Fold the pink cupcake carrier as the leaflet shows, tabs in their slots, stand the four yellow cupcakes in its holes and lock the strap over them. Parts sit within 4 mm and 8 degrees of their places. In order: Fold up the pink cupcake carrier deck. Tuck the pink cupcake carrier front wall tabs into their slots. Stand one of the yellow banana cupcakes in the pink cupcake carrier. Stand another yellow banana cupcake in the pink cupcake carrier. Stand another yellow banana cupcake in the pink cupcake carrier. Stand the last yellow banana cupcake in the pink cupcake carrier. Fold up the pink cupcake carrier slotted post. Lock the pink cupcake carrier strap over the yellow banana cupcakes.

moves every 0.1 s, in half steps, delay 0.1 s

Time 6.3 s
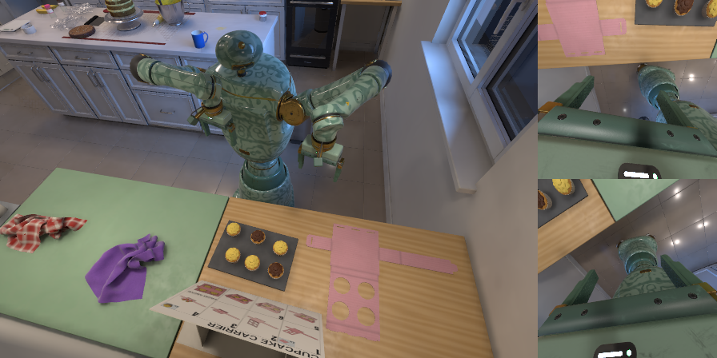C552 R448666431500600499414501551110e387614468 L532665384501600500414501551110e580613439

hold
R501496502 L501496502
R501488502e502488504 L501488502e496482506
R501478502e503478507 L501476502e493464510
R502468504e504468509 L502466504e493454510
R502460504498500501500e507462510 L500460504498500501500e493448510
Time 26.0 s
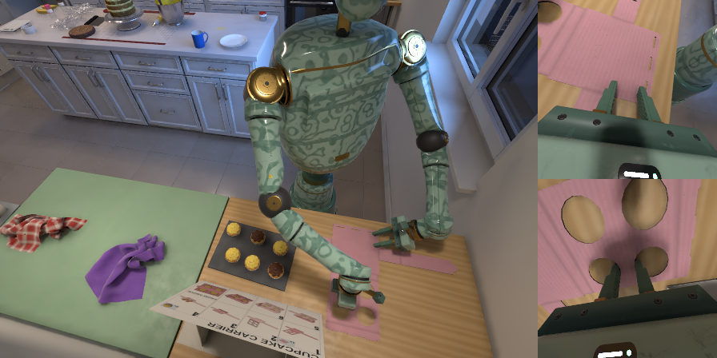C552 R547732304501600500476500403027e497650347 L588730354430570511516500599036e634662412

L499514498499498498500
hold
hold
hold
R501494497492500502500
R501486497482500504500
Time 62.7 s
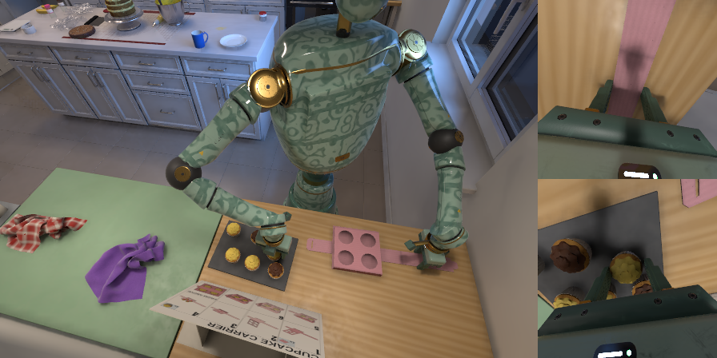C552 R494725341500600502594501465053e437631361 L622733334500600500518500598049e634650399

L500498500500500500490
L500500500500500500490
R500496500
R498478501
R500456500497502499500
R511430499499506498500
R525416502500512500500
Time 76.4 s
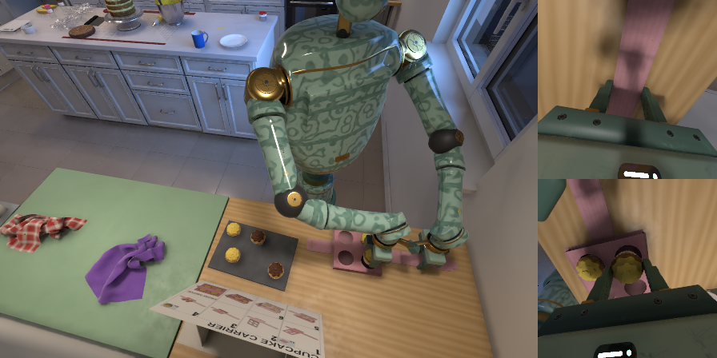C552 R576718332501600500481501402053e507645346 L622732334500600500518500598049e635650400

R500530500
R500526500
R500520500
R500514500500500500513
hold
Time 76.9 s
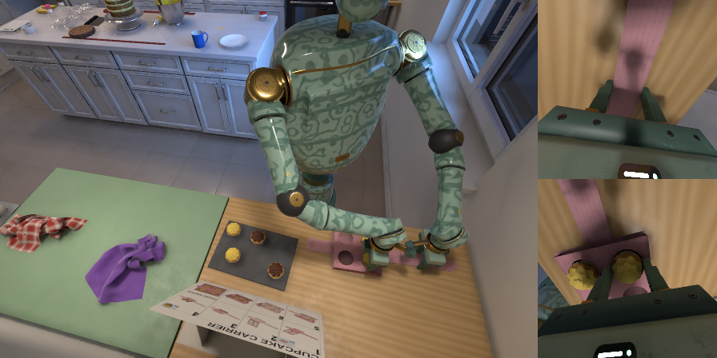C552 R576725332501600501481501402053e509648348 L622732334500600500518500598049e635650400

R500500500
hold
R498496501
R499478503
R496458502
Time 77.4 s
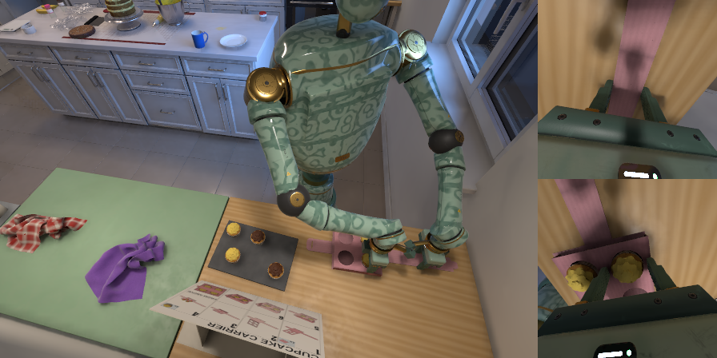C552 R576724332501600501481501402066e509648348 L622732334500600500518500598049e635650400

R474442501
R445438501500500500504
R416458504
R397484506
R391496507
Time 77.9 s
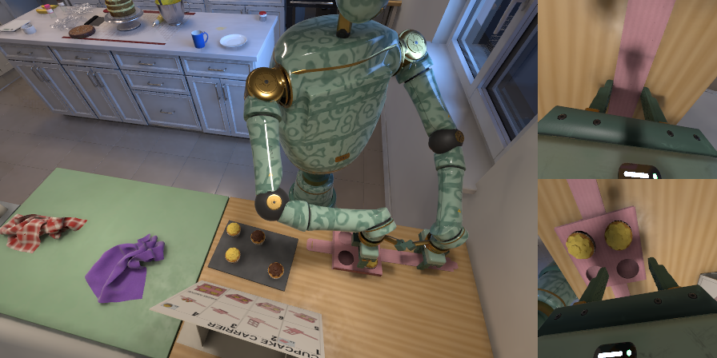C552 R559712333502600500481500402070e489642342 L622732334500600500518500598049e635650400

R390500505
R393502508
R394502510
R395502512
R397500511
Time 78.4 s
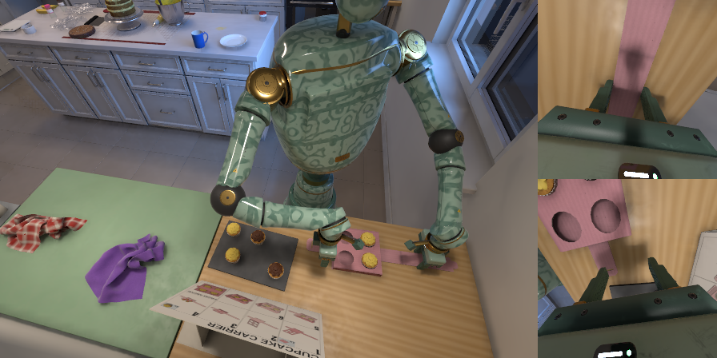C552 R530712335502600500481500402070e461638347 L622732334500600500518500598049e635650400

R397500511
R393500508501500502504
R392502506
R392502506
R393502508
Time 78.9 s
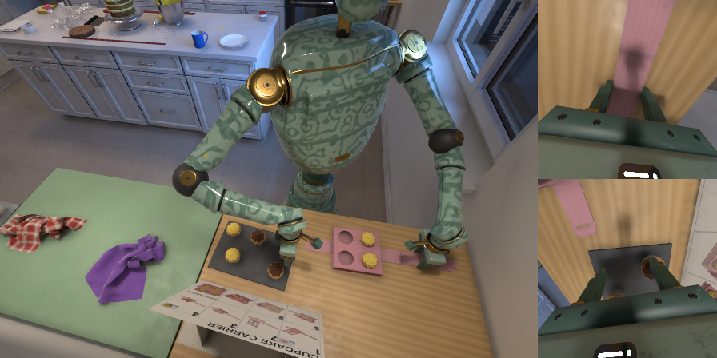C552 R500712337501600500481500402074e438629359 L622732334500600500518500598049e635650400

R393502508
R393502508
R393502508
R393500508
R395500507
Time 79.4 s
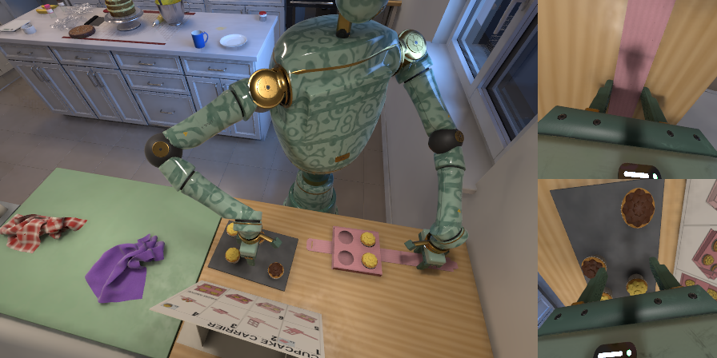C552 R471713339501600500481500402074e424615372 L622732334500600500518500598049e635650400

R412504506
R435508504
R466510503
R490510502
R501506502
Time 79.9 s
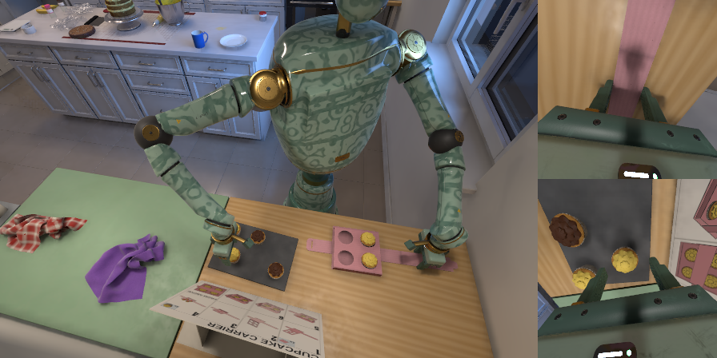C552 R456715339501600500481501402074e421610377 L622732334500600500518500598049e635650400

hold
hold
R498512505
R495526509
R496534506
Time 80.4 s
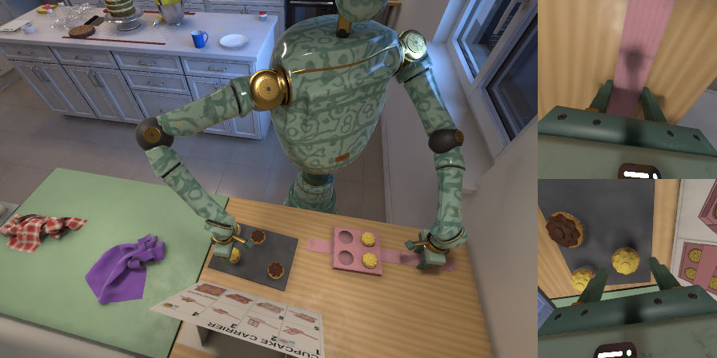C552 R456719340501600500481501402074e421611376 L622732334500600500518500598049e635650400

R497534504
R498526501
R500514500
R503506501
hold
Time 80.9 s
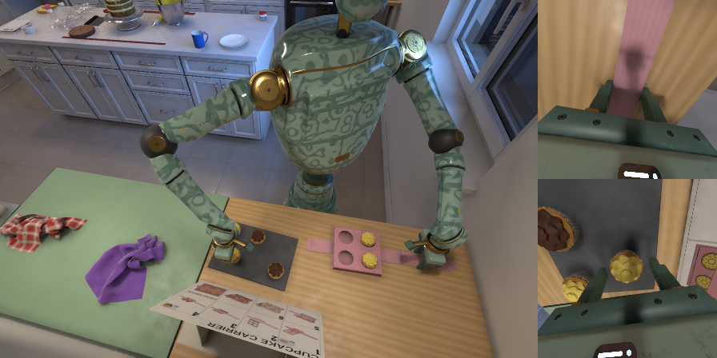C552 R455725341501600501481501402074e423615374 L622732334500600500518500598049e635650400

hold
R500498500500500500476
hold
hold
hold
hold
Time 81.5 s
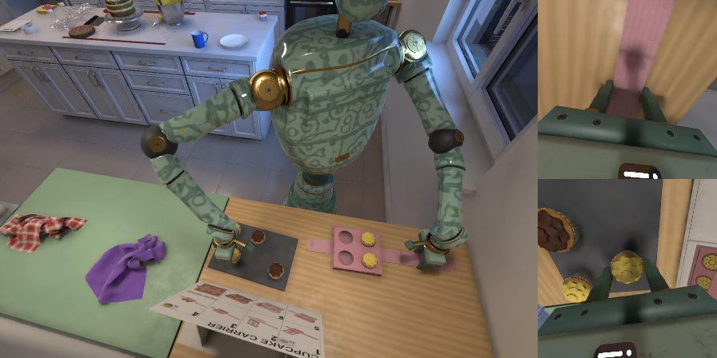C552 R456725340501600501481501402053e423615374 L622732334500600500518500598049e635650400

hold
R500496500
R501478502
R501456502
R508432503
R521418503
R552440507
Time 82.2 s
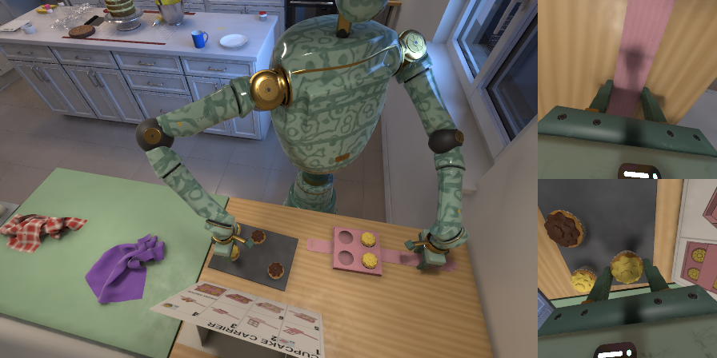C552 R457713341501600500481500402053e420607379 L622732334500600500518500598049e634650400

R582472510
R598492511
R603500512
R603504513e536552450
R603504518
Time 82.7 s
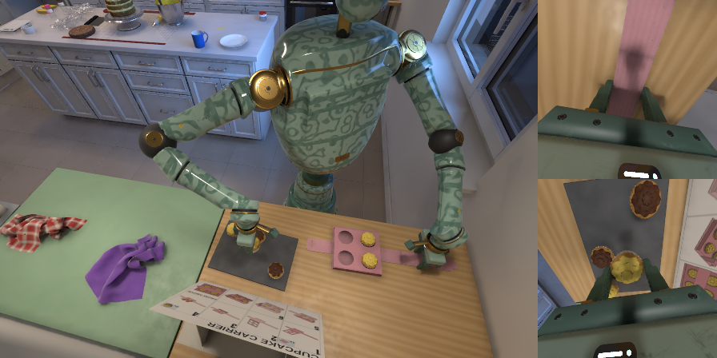C552 R480708344501600501481501402053e426617369 L622732334500600500518500598049e635650400

R603502518
R602502519
R602502516
R605504513
R603504513
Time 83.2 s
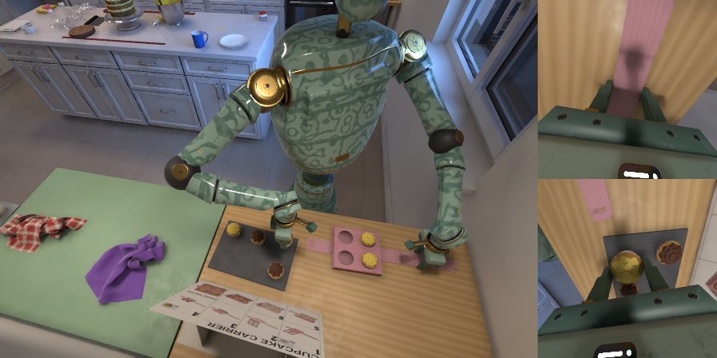C552 R509709348501600501481501402053e444633355 L622732334500600500518500598049e635650400

R602500516
R601498517
R602498514
R603500513
R602502514
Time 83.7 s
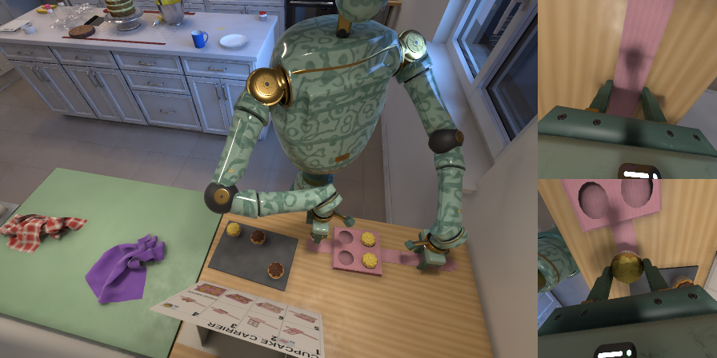C552 R537709352501600501481501402053e470643346 L622732334500600500518500598049e635650400

R597504514
R587508512
R558524510
R529538506
R508536503
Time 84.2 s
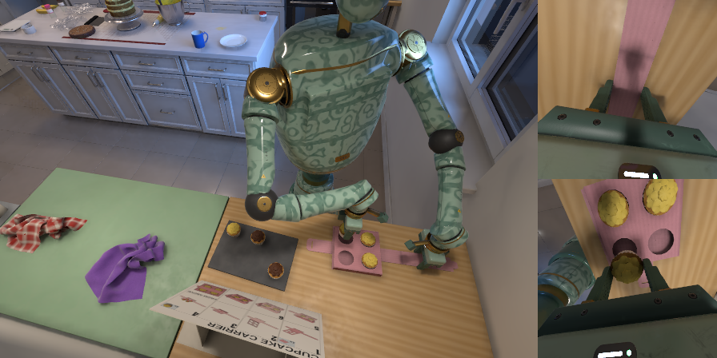C552 R559713355500600501481501402053e490649346 L622732334500600500518500598049e635650400

R500524500
R497512499
hold
R498500501
hold
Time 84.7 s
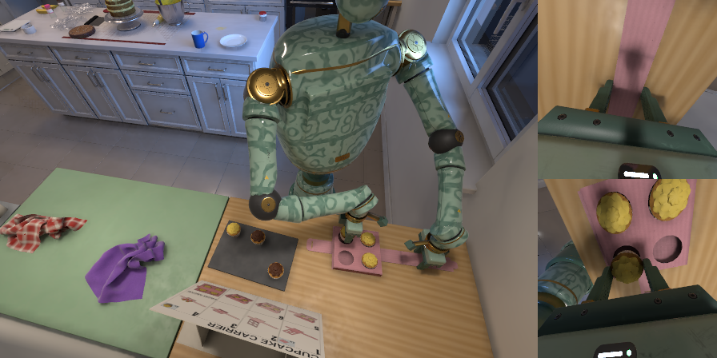C552 R560718355501600501481501402053e490650347 L622732334500600500518500598049e635650400

hold
R502510504
R504522505
R504526505
R502524504
R501520502
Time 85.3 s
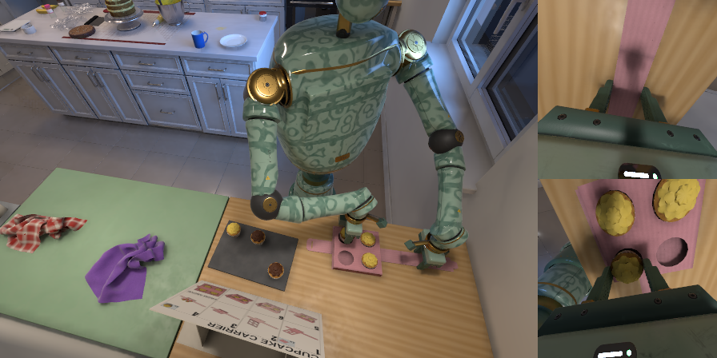C552 R561723356501600501481501402053e491653349 L622732334500600500518500598049e635650400

R500514500500500500515
R500508500500500500513
hold
hold
R499494503
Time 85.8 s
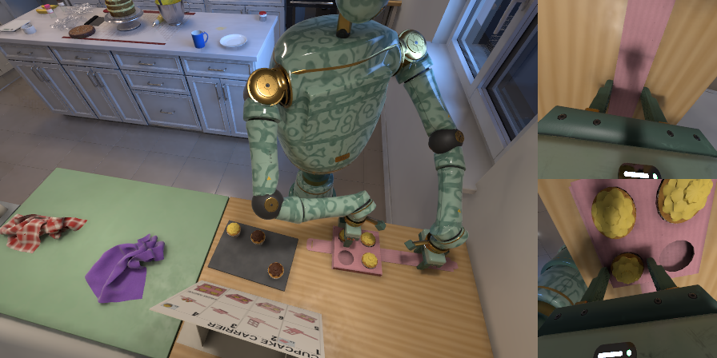C552 R561726356501600501481501402066e491654350 L622732334500600500518500598049e635650400

R499478503
R495458503
R478440506
R455434508500500500504
R426458508
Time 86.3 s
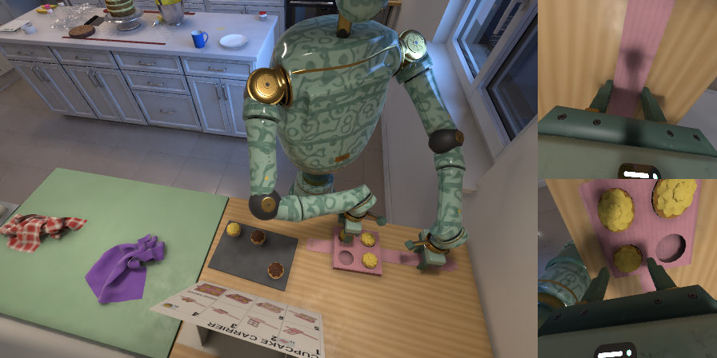C552 R557715357501600500481500402068e485648346 L622732334500600500518500598049e635650400

R405488509
R393504512
R389506512
R391504512
R392502511
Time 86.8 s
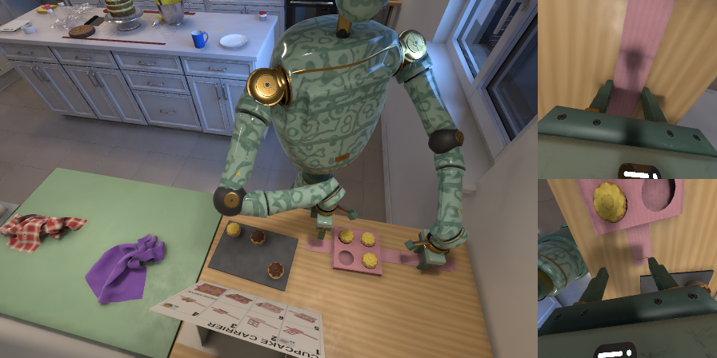C552 R530713359501600500481500402070e458642351 L622732334500600500518500598049e635650400

R393498512
R393496512
R395498512
R396500513500500500505
R396500513
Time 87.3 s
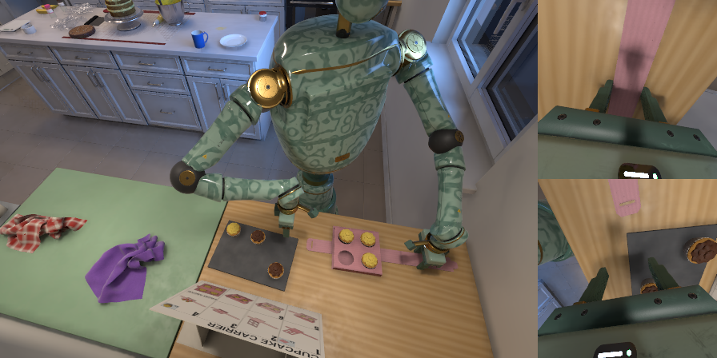C552 R501712362501600500481501402070e432628365 L622732334500600500518500598049e635650400

R397498511
R396498509
R395500507
R393500508
R399502510
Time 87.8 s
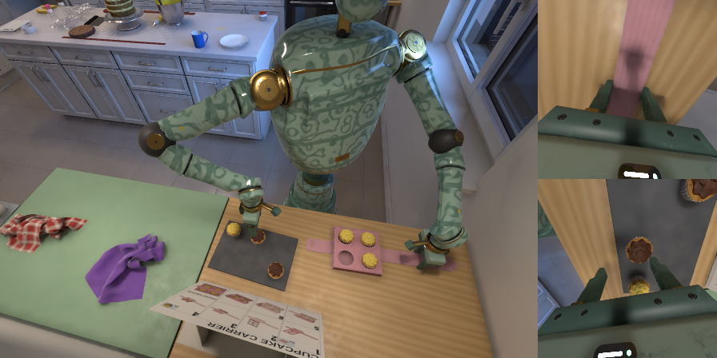C552 R472712365501600500481501402075e419607380 L622732334500600500518500598049e635650400

R418504510501500502503
R442508507
R469512505500500500496
R493512503
hold
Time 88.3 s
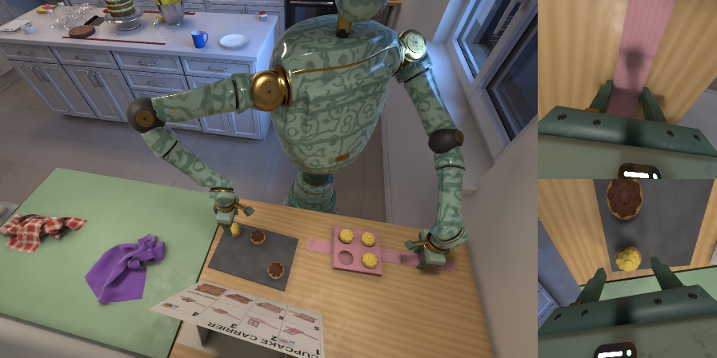C552 R455715367501600500481501402074e418601384 L622732334500600500518500598049e635650400

hold
R500500500
hold
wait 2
R496512497
R495528494
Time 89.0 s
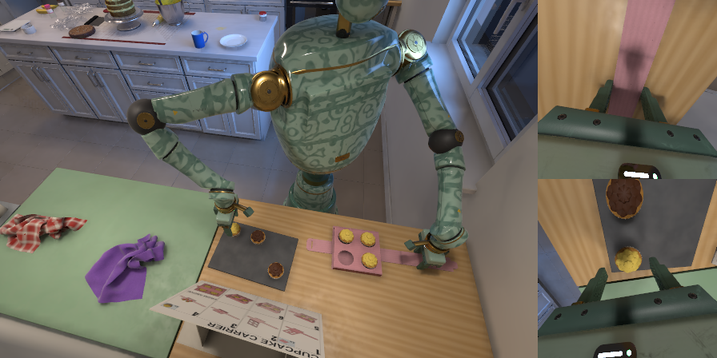C552 R455716366501600500481501402074e418602383 L622732334500600500518500598049e635650400

R496536497
R498534501
R499526503
R501516502
R500506500
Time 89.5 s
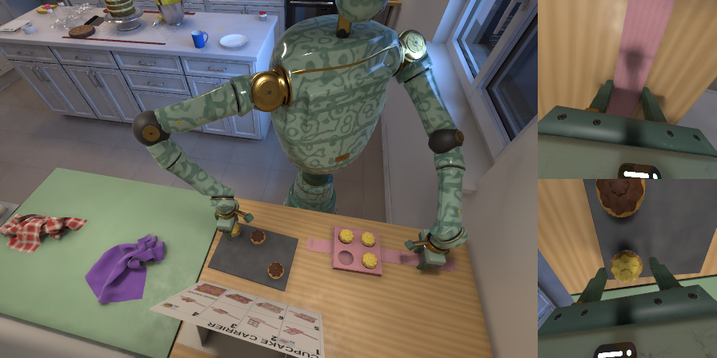C552 R455724366501600500481501402074e419608380 L622732334500600500518500598049e635650400

hold
hold
R500498500500500500476
hold
hold
R501500502
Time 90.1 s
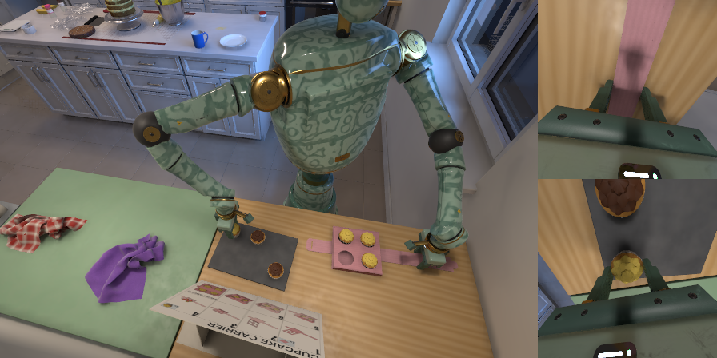C552 R455724366501600500481501402052e419608380 L622732334500600500518500598049e635650400

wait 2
R500496500
R498480501
R500458500
R507432497
R521418492
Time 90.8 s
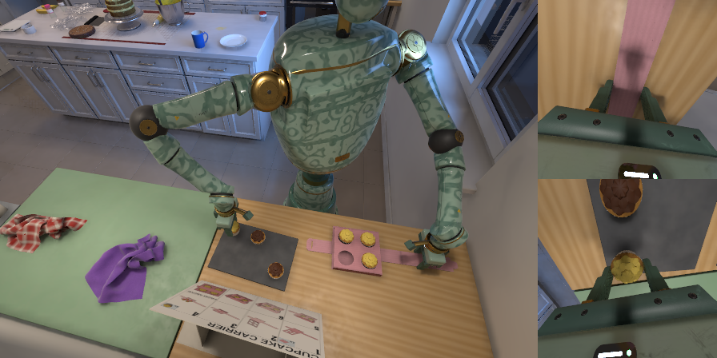C552 R455715366501600500481501402052e418601383 L622732334500600500518500598049e635650400

R553440486
R585472478
R599492471
R599502471
R598504474
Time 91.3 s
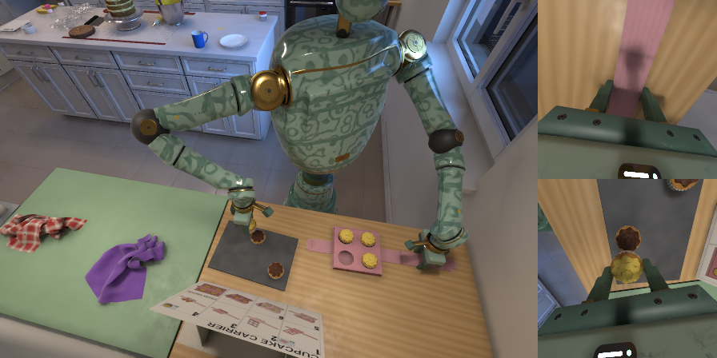C552 R477707359501600501481501402052e421610377 L622732334500600500518500598049e635650400

R599502476e544572439
R597498472
R597496468
R597498468
R597498468
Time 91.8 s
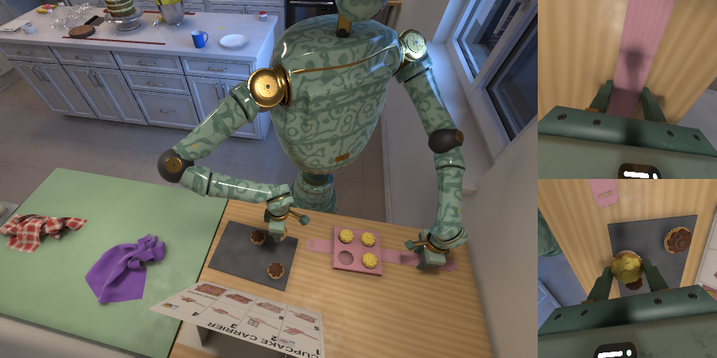C552 R504708351501600501481501402052e437629360 L622732334500600500518500598049e634650400

R599498471
R600500473
R598500474
R597500472
R597504472
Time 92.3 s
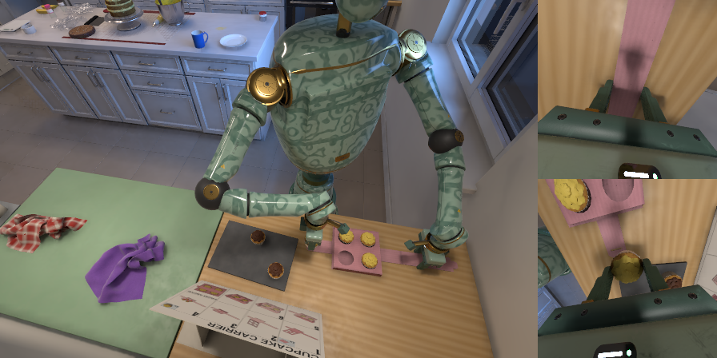C552 R531708343501600501481501402052e461639348 L622732334500600500518500598049e634650400

R598506474
R596508475
R588512476
R560528481
R530542488
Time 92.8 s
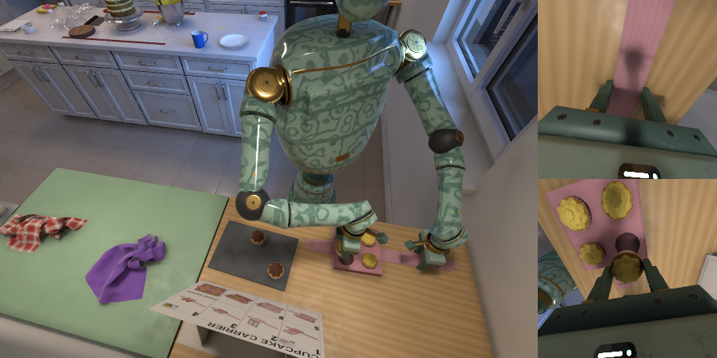C552 R555712337500600501481501402052e485644344 L622732334500600500518500598049e634650400

R511538495
R501522497
R498510501
hold
hold
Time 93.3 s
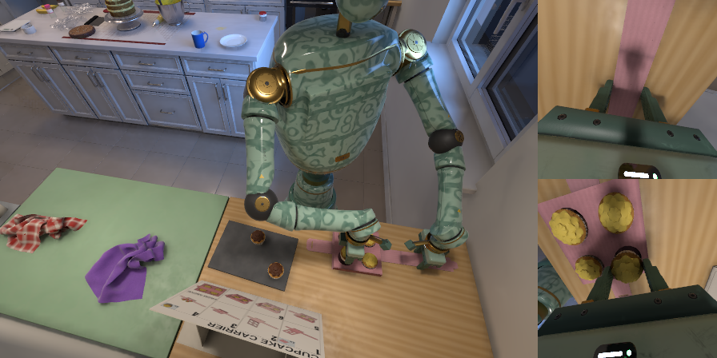C552 R557718336501600501481501402052e487647345 L622732334500600500518500598049e634650400

hold
R497512499
R497524499
R498528501
R499526503
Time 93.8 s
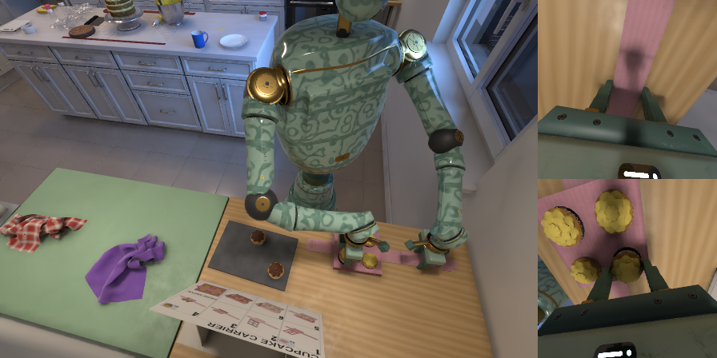C552 R556722336501600501481501402052e487649347 L622732334500600500518500598049e634650400

R500522500
R500514500500500500513
R500506500
hold
hold
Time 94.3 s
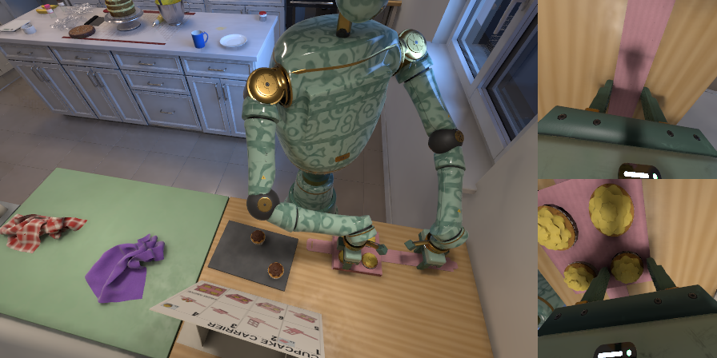C552 R556726336501600501481501402065e488651348 L622732334500600500518500598049e634650400

R499496503
R499480503
R496460502
R482444508
R465438519
R443460533
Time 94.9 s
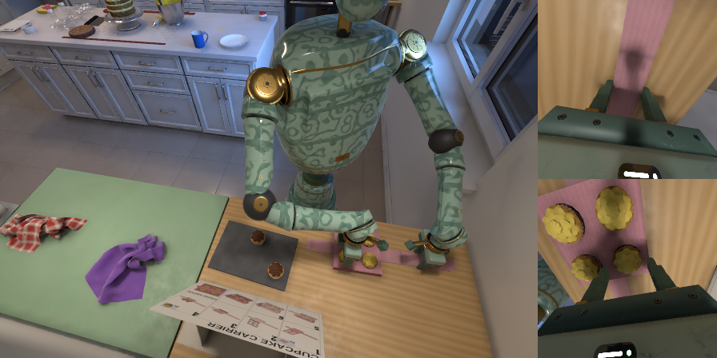C552 R553716337501600500481500402065e482646345 L622732334500600500518500598049e634650400

R425488546
R418500552
R420506551
R431520541
R450534530
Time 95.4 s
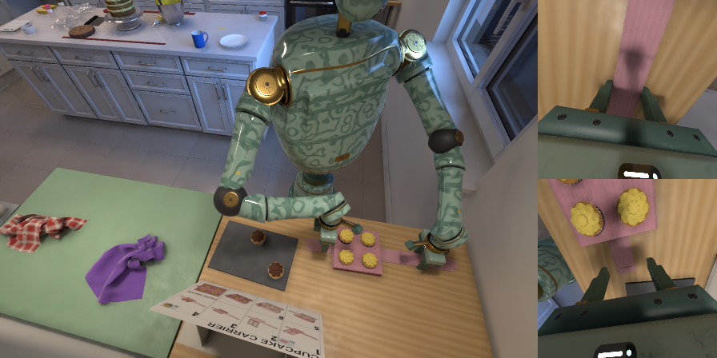C552 R533714349501600500481500402065e462644350 L622732334500600500518500598049e634650400

R471544518
R487548506
R496538502
R498524501
R500510500
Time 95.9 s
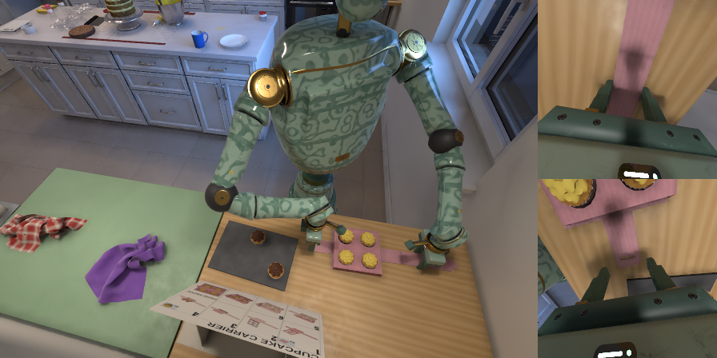C552 R528725352501600501481501402065e460647353 L622732334500600500518500598049e634650400

hold
hold
R500512500
R499524498
R500524500
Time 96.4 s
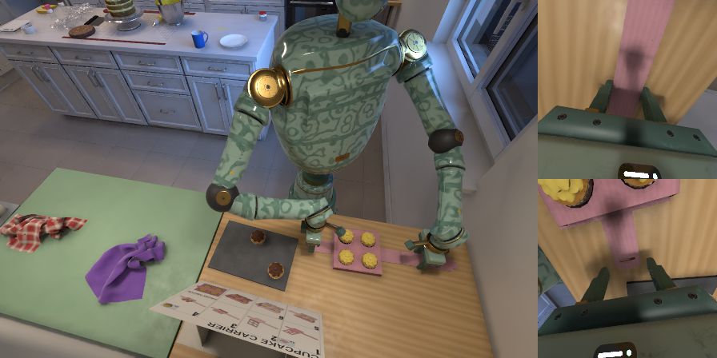C552 R528728352501600501481501402065e461649354 L622732334500600500518500598049e634650400

R500520500
R500516500
R500510500500500500460
R500506500500500500460
R500502500500500500460
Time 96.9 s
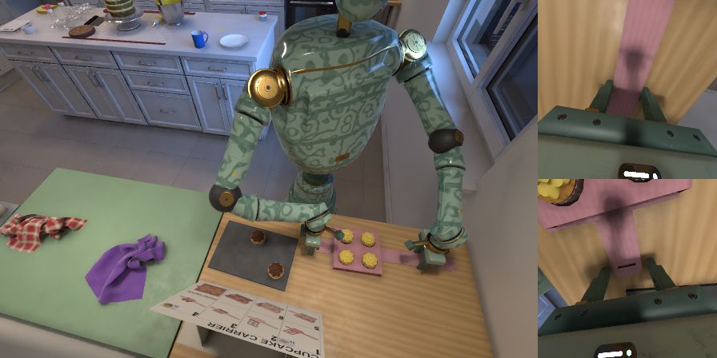C552 R528732351501600501481501402050e462650355 L622732334500600500518500598049e634650400

R500500500500500500490
R500500500500500500490
R500500500500500500490
hold
R500496500501500511500
R500492500505500524500
R502486499507500534500
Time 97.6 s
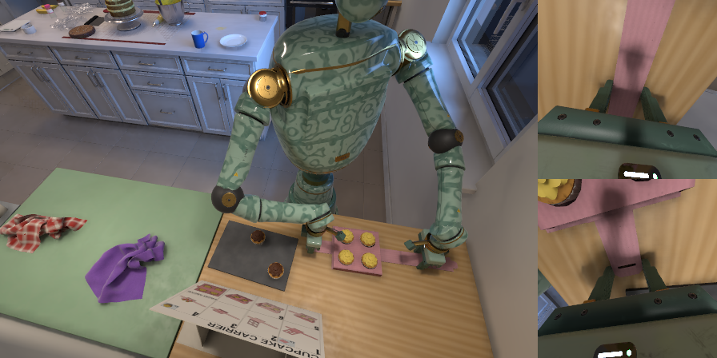C552 R528732351492600502481501402049e466651353 L622732334501600500518500598049e634650400

R504482500508500540500
R504480500509500547500
R504478498510498549500
R506474499508498545500
R511474499506500541500
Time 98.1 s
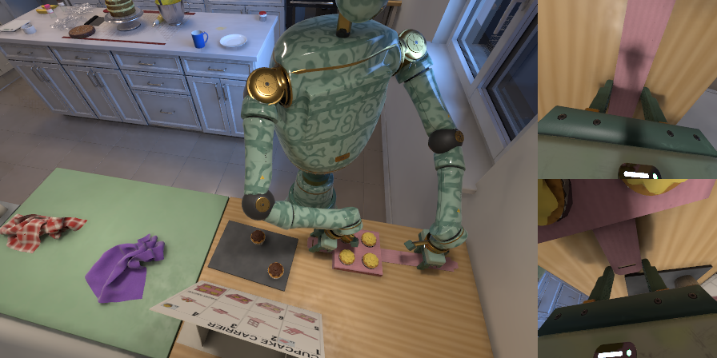C552 R529726351452587511481501402049e490649347 L622732334501600499518500598049e634650400

R511478499505500535500
R512482497504498527514
R510488498502498514513
hold
hold
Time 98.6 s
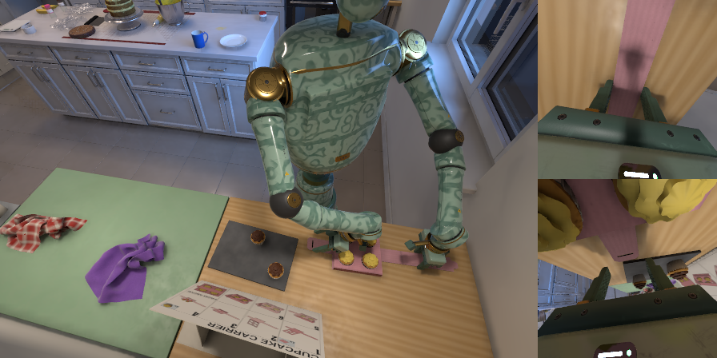C552 R531722351435575513481501402062e504647346 L622732334500600500518500598049e634650400

hold
hold
hold
R498504501498500490500
R495510503495500480500
R490516502494500468500
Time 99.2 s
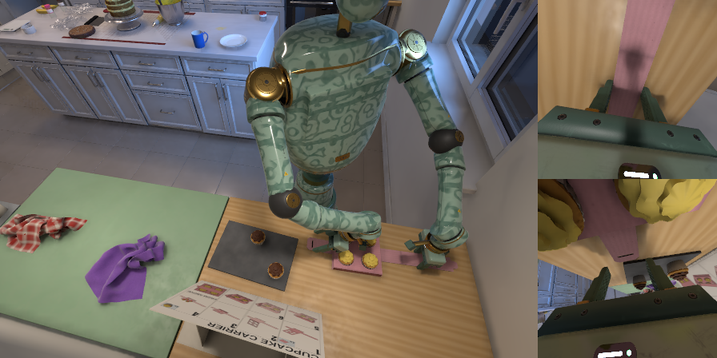C552 R531723351439578512481501402062e499648346 L622732334500600500518500598049e634650400

R491522504491502458500
R491524504491502453500
R492522502491500453500
R494518501491498462500
R496514502494500472500
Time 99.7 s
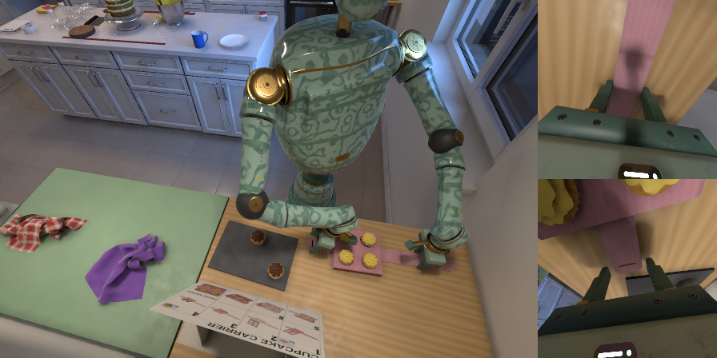C552 R528729351474596506481501402062e475651350 L622732334500600500518500598049e634650400

R498510501496500482500
R498508501498500490460
R498504501500500496460
R501500502501500497460
R501498502500500500490
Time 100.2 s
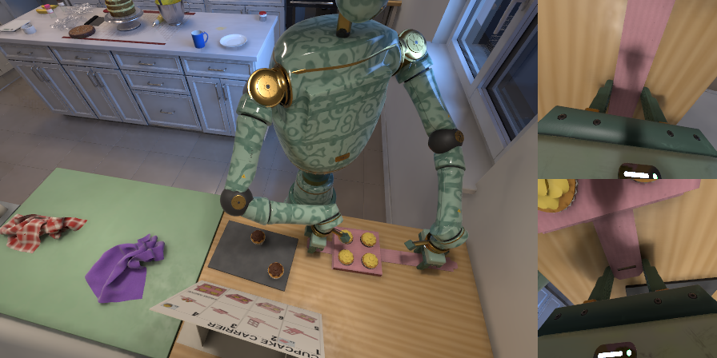C552 R528731351485599503481500402049e469651352 L622732334500600500518500598049e634650400

R501498502500500500490
R501500502500500500490
R501498502
R501492502503500507500
R501486502503500516500
R504478500507500530500
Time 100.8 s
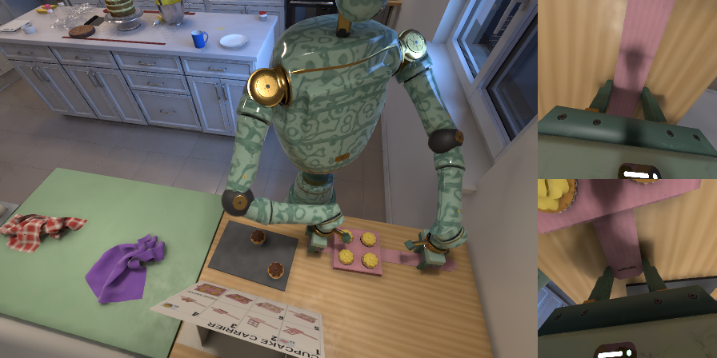C552 R528730352480598504481500402049e472651351 L622732334501600499518500598049e634650400

R508472498508500540500
R512468497510498549500
R514464496510498550500 L498500501
R520464495510498549500
R523466493508498545500
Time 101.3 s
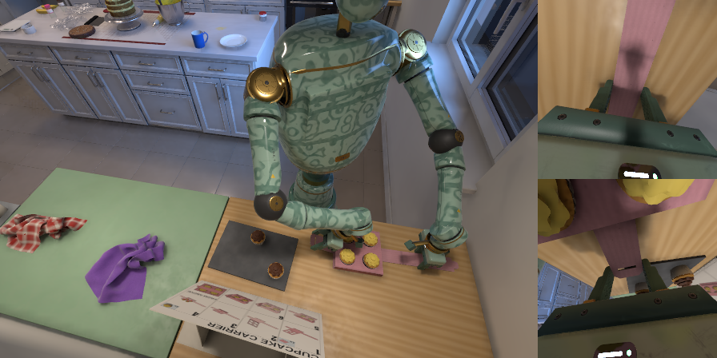C552 R530722351439578513480501402049e500647345 L623732334502600499518500598049e634650400

R526470494506498537500
R526476494505500531500
R524482495505500524500
R520488495501498517500
R513492499
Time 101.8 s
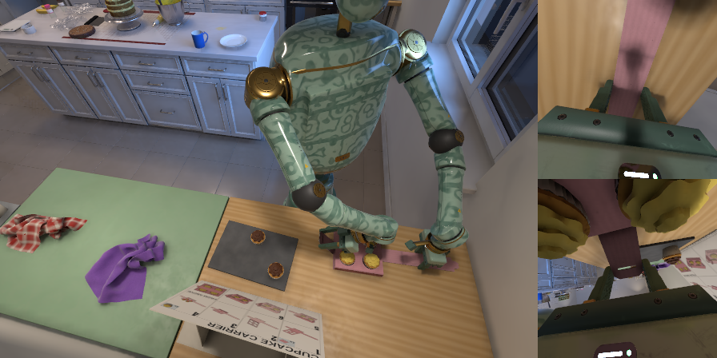C552 R536716350420557517480501402049e522644350 L623733334501600499518500598049e634650400

hold
R502498499500500500500
hold
R503500501
R501500502498500496500
